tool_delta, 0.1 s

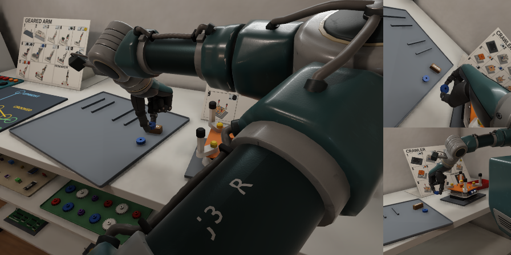R -104 281 477, 0 100 1, 27 -1 96, 10, tips 15 29 124, 16 65 125, 6 44 65, -9 41 58, -21 41 53. Camera 377, -1 53 85, 100 1 0

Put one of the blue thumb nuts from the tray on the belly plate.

R452515470500500500490t501512497i501488497m500500498r499501499l500500499
